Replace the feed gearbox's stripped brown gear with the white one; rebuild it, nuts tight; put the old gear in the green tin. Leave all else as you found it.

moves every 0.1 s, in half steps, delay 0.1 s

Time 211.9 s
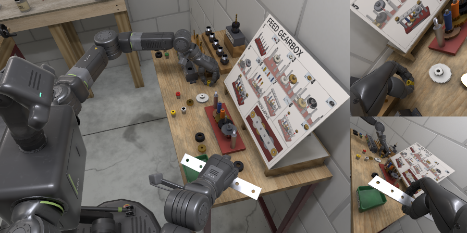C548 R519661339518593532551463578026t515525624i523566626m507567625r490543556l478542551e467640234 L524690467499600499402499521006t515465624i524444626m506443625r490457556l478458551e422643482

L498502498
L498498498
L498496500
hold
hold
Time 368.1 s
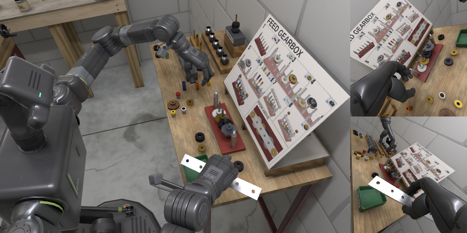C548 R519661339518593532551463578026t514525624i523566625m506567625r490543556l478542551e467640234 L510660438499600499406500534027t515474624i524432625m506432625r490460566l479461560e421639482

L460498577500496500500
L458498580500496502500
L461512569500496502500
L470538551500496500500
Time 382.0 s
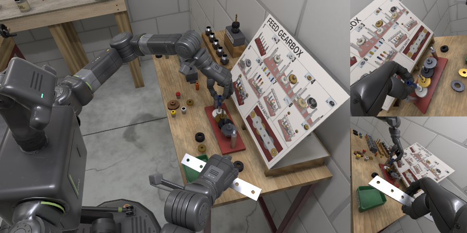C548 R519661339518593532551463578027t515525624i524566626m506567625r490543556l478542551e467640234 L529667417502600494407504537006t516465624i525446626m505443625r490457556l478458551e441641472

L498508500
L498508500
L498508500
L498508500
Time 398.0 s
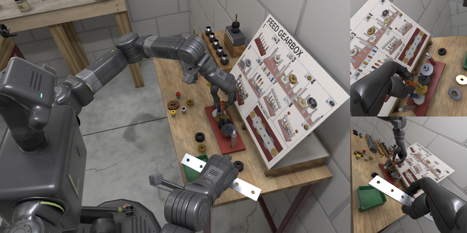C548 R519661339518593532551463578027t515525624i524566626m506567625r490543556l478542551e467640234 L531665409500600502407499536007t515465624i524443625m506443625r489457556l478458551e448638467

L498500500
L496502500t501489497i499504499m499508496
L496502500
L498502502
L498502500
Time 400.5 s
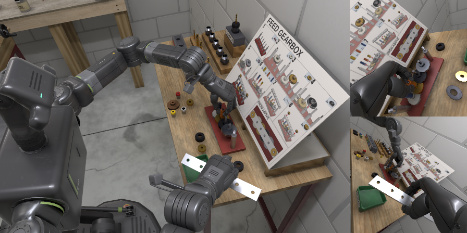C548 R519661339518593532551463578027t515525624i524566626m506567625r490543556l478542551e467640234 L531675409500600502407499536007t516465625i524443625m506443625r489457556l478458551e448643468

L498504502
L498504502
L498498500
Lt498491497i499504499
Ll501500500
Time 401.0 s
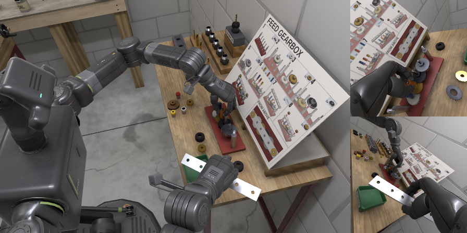C548 R519661339518593532551463578027t515525624i524566626m506567625r490543556l478542551e467640234 L531675409500600502407499536007t516465625i524443625m506443625r489457556l478458551e447643468

hold
Lt499491497
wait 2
L498498502t500496499i499502499m500503499
Lt500501500i500499500m500499500
hold
Rt502525492m500491497 Lt500501500i500498500m500498500
Lt500502500i500498500m500498500
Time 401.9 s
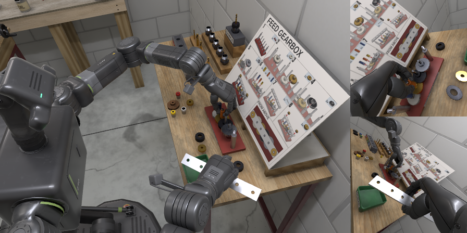C548 R519661339518593532551463578027t515525624i524566626m506567625r490543556l478542551e467640234 L531675409500600502407499536009t516466625i524441626m506442625r489457556l478458551e447643468

Lt500503500i500497500m500497500
Lt500508500i500491500m500492500r500501502l500500502
Li500493500r500502506l501502505
Lr500501504l500501503
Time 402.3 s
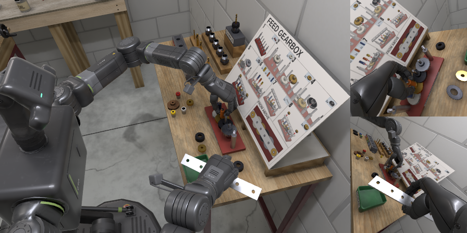C548 R519661339518593532551463578027t515525624i524566626m507567625r490543556l478542551e467640234 L531676409500600502407499536018t516470625i524437626m506437625r489457556l478458551e447643468

Lr501503504l501502505
Lr501502504
Ll501501504
L498496500r500500502
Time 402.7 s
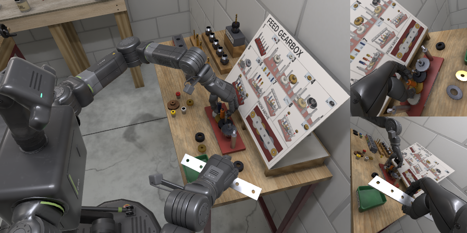C548 R519661339518593532551463578027t515525624i524566626m507567625r490543556l478542551e467640234 L531676409500600502407499536027t516475625i524432626m506433625r490461563l479461558e447643468

L498494498r500499501l500500501
L498490500r500499501
L498484500r500499501
L498480500
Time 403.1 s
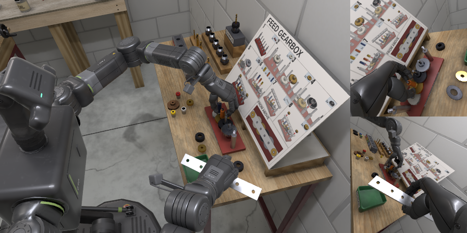C548 R519661339518593532551463578027t515525624i524566626m507567625r490543556l478542551e467640234 L531675409500600502407499536027t515475625i524432626m506433625r490460565l479461559e448643468

L498480500
L498476500
L498468498
L498454504
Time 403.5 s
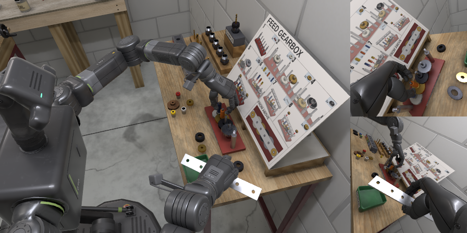C548 R519661339518593532551463578027t515525624i524566626m507567625r490543556l478542551e467640234 L531671409500600502407499536027t515475625i524432626m506433625r490460566l479461559e448642467

L497442514
L495448539
L489468565500498500500
Rt504525492m499490496 L489486583500496500500t499500500e462498531
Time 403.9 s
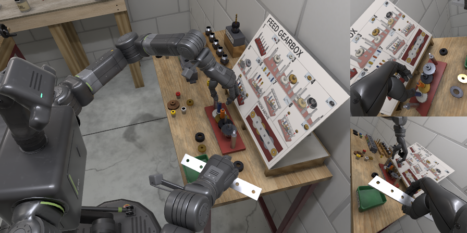C548 R519661339518593532551463578027t515525624i524566626m507567625r490543556l478542551e467640234 L531661413500600502407499537027t516475625i524432626m506433625r490460566l479461559e447638467

L489494587500496500500
L489498587498494500500
L489500585498492500500
L489502585500494500500
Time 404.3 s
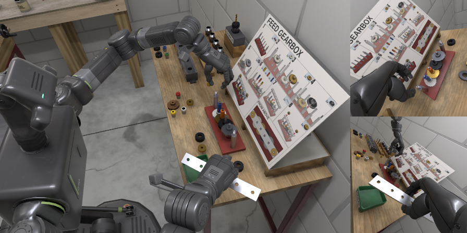C548 R519661339518593532551463578027t516525624i524567626m506567625r490543556l478542551e467640234 L528659431500600501406500533027t515475625i524432626m506433625r490460566l479461559e439638474

L489500585500494500500
L489498585500494502500e469500517
L489498585500492502500
L491504583500492500500
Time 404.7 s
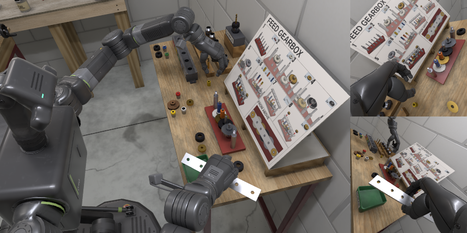C548 R519661339518593532551463578027t516525624i524567626m506567625r490543556l478542551e467640234 L526660447500600500404500529027t515475625i524432626m506433625r490460566l479461559e432640478

L488516581500494500500
L491538561500494500500
L496562530500494500500
L501574508500494500500
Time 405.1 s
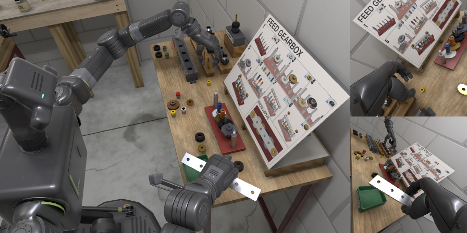C548 R519661339518593532551463578027t516525624i524567626m506567625r490543556l478542551e467640234 L523664466499600500403499524027t515475625i524432626m506433625r490460566l479461559e427642480

L502570498500496500500
L498558498e488512503
L496544498
Rt502525492 L496528498
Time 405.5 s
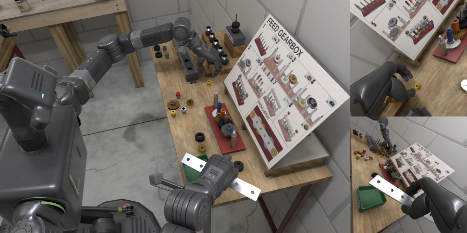C548 R520661339518593532551463578027t516525624i524567626m506567625r490543556l478542551e467640234 L524678467499600500402499521027t515475625i524432626m506433625r490460566l479461559e424647482

L498522498
L500508498
hold
hold
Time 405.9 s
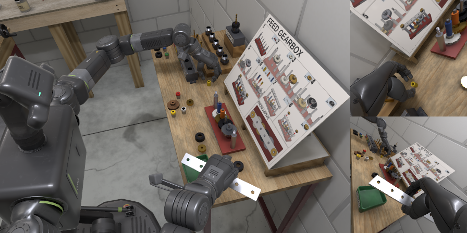C548 R519661339518593532551463578027t516525624i524566626m506567625r490543556l478542551e467639234 L524684467499600500402499521027t515475625i524432626m506433625r490460566l479461559e423648482

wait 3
L500496498
hold
hold
L498498498
L498504496
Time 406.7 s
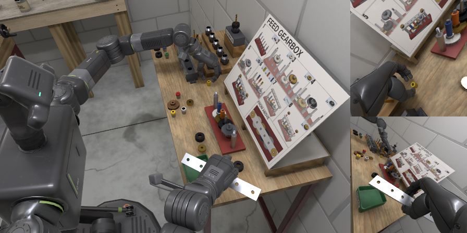C548 R519661339518593532551463578027t516525624i524566626m506567625r490543556l478542551e467639234 L524684467499600500402499521027t515475625i524432626m506433625r490460566l479461559e423648482

L498512496
L496518498
L496522498
L496520500
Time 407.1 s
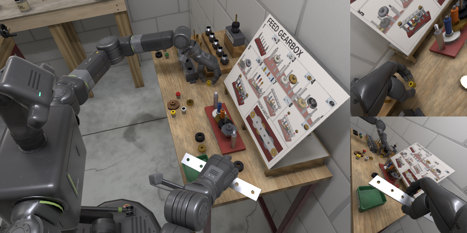C548 R519661339518593532551463578027t516525624i524566626m506567625r490543556l478542551e467639234 L523687466499600500402499521027t515475625i524432626m506433625r490460566l479461559e423649482

L498516500
hold
hold
hold
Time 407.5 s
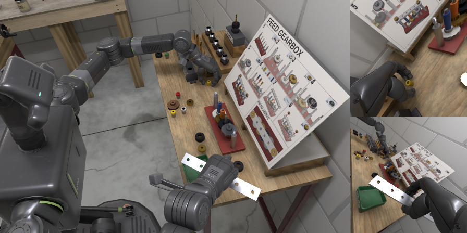C548 R519661339518593532551463578027t516525624i524566626m506567625r490543556l478542551e467639234 L523691467499600500402499521027t515475625i524432626m506433625r490460566l479461559e422650482

hold
L498498498
Rt501525492
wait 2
Lt500494500i500506500m501505500
hold
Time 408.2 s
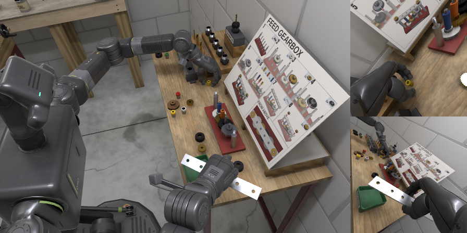C548 R519661339518593532551463578026t514525624i524566626m506567625r490543556l478542551e467639234 L523691467499600500402499521027t515475625i524432626m506433625r490460566l479461559e422650482

L500496498t500494500i500506500m500505500
Lt500495500i499506500m500505500
Lt500495500i500506500m500505500
Lt500495500i500506500m500505500
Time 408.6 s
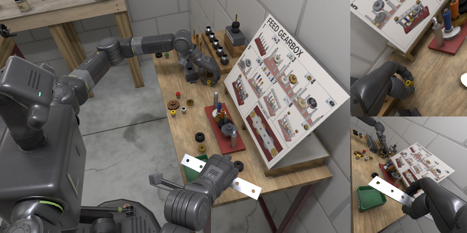C548 R519661339518593532551463578026t514525624i524566626m506567625r490543556l478542551e467639234 L524691467499600500402499521015t515468625i524439626m506438625r490460566l479461559e422650482

Lt500499500i500507500m500501500
Lt500495499i499503499m500502499
Lt501490497i499503498m500504498r500500499l500500499
Lt502489497r500500497l501500497
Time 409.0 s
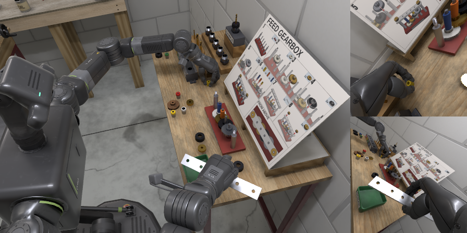C548 R519661339518593532551463578026t514525624i524566626m506567625r490543556l478542551e467639234 L524691466499600500402499521009t514467625i524445627m507441626r490460566l479461559e422650482

Lt502490497i499503498
Li499504498m499505498r500500497l501500497
Rt503525492 Lr499500497
Li498505498l500500498
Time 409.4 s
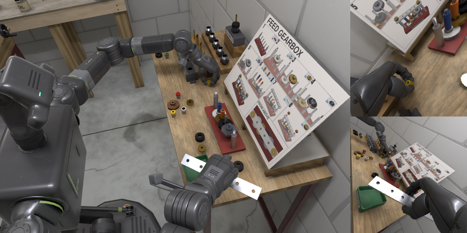C548 R519661339518593532551463578026t514525624i524566626m506567625r490543556l478542551e467639234 L524691466499600500402499521007t515465625i524444626m507441626r491460563l480461557e422650482

Lr500500497l500500498
hold
Lr500499497l500499498
hold
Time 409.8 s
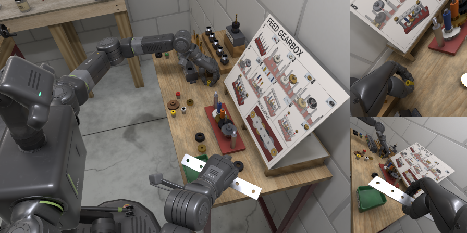C548 R519661339518593532551463578026t514525624i524566626m506567625r490543556l478542551e467639234 L524691466499600500402499521007t515465625i523443625m506442626r490460559l479461554e422650482

hold
L498494500t500492498r500499499l500499499
L500490498
L500486498
L500484498
